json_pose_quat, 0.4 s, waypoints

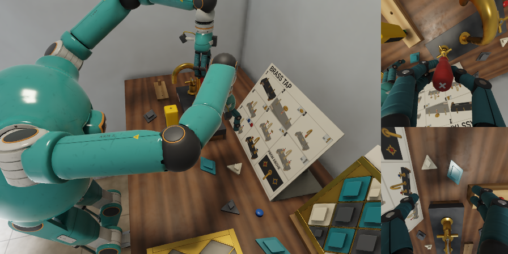R 557 -78 151, 0 0 -100, -100 -1 0, 104, tips 0 -61 146, 12 60 147, -12 60 147. L 547 95 278, 0 0 -100, 54 84 0, 17, tips 0 17 145, 12 -19 146, -12 -16 145. Base. Camera 342 -656 692, 15 74 -65, 98 -21 -2
{"right": {"position": [0.557, -0.078, 0.151], "rotation": [0.000, -0.711, 0.704, 0.000], "gripper": 0.104, "thumb": [0.000, -0.061, 0.146], "index": [0.012, 0.060, 0.147], "middle": [-0.012, 0.060, 0.147]}, "left": {"position": [0.547, 0.095, 0.278], "rotation": [0.002, 0.280, 0.960, 0.001], "gripper": 0.017, "thumb": [0.000, 0.017, 0.145], "index": [0.012, -0.019, 0.146], "middle": [-0.012, -0.016, 0.145]}, "base": [0.000, 0.000, 0.000]}

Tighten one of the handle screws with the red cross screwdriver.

{"right": {"index": [0.012, 0.060, 0.146], "middle": [-0.012, 0.060, 0.146]}, "left": {"position": [0.549, 0.094, 0.273], "rotation": [0.001, 0.280, 0.960, 0.001], "gripper": 0.003, "thumb": [0.000, 0.009, 0.142], "index": [0.012, -0.008, 0.143], "middle": [-0.012, -0.011, 0.144]}, "base": [0.000, 0.000, 0.001]}
